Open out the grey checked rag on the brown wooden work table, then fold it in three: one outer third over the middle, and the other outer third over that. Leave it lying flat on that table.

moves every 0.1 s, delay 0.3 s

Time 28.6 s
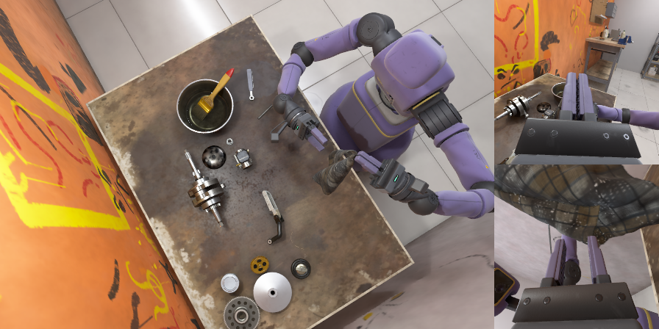C579 R551759312557473422500595468027e544788399 L559702294418476552554500584002e650735275

hold
hold
R500499501
hold
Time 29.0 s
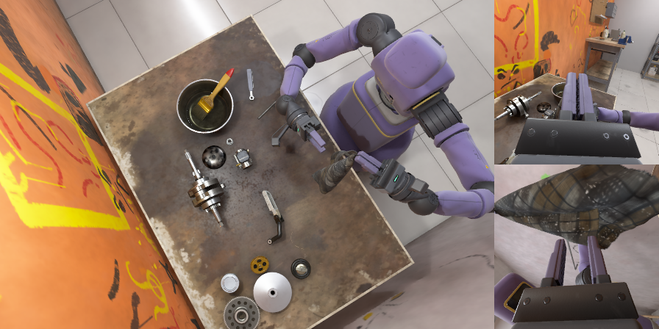C579 R551759311553471420516596476027e545789399 L559703294418476552554500584002e650735275

hold
hold
hold
hold
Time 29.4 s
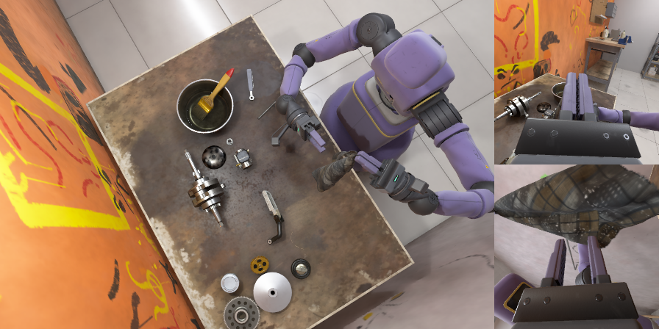C579 R551759311553471420516596476027e545789399 L559702294418476552554500584002e650735275

hold
hold
hold
R506502494499496499503
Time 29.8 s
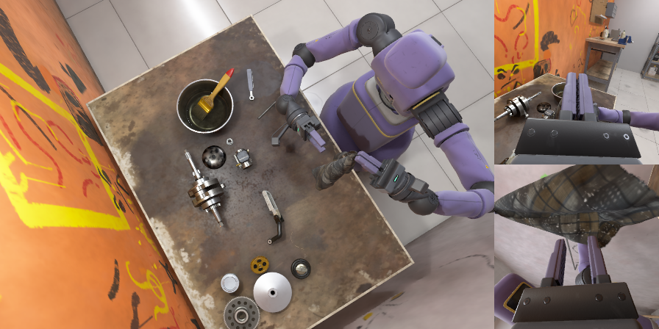C579 R551759311553471420516596476027e545789399 L559702294418476552554500584002e650735275

R511504487499493499500
R511504485499493500500
R511503487499495500500
R510502489
R509501491
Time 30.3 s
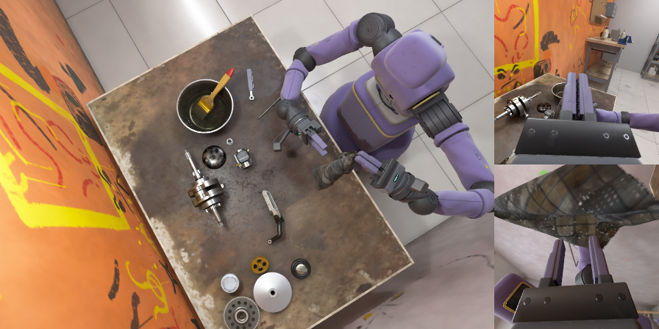C579 R553760308557470424518595476030e546790395 L559702294418476552553500585002e650735275

R509499492500500500500
R508498492500500500497
R505497496
R501496501
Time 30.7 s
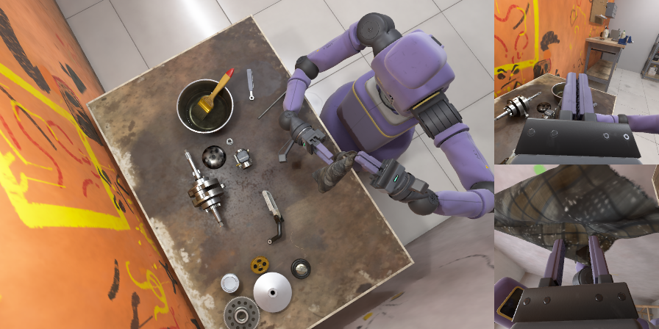C579 R557761302561469427519595476030e547790388 L559702294418476552554500584002e650735275

R499495503500500500497
R500494503
R500494503500500500497
R500494502
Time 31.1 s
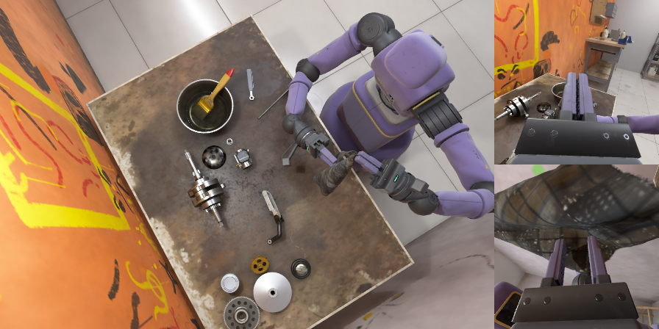C579 R559760300561469427519595476024e547789386 L559702294418476552554500584002e650735275

R500496502500500500497
hold
R500499502500500500497
hold
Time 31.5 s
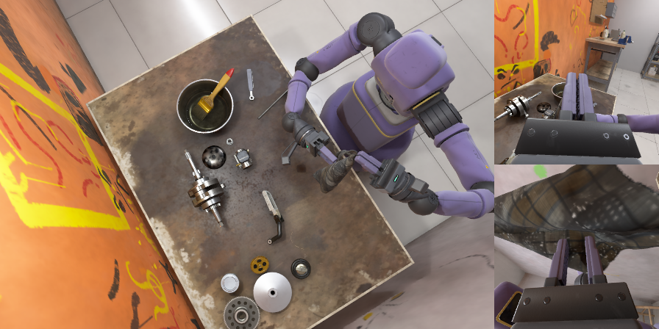C579 R559758300561469427519595476021e547789386 L559702294418476552554500584002e650735275

R500499501499500500497
hold
R501499501500500500497
hold
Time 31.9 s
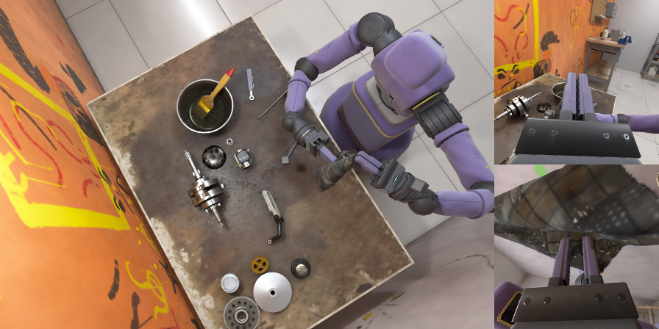C579 R559758300561469427519595476015e547789387 L559702294418476552554500584002e650735275

R501499502500500500497
hold
hold
hold
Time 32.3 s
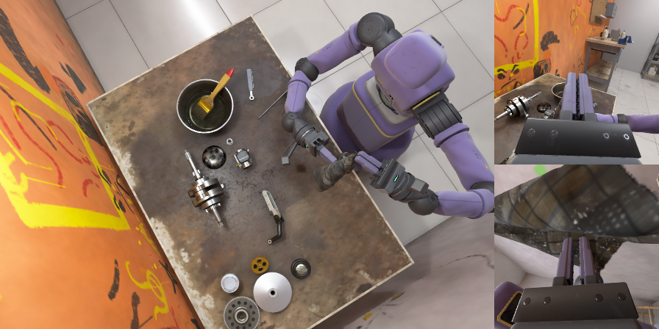C579 R559758300561469427519595476000e547789386 L559702294418476552554500584002e650735275

hold
hold
hold
hold
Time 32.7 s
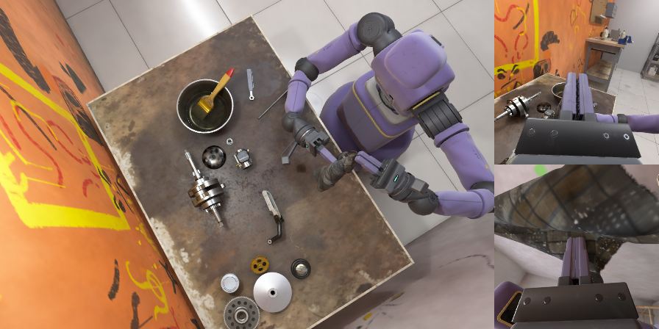C579 R559758300561469427519595476000e547789386 L559702294418476552554500584002e650735275

R501498502
hold
hold
hold
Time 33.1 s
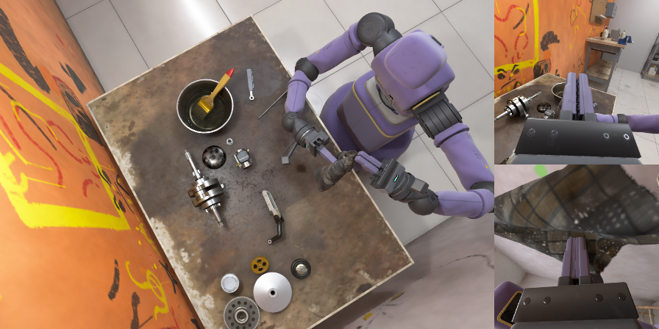C579 R559758300561469427519595476000e547789386 L559702294418476552554500584002e650735275

hold
hold
hold
hold
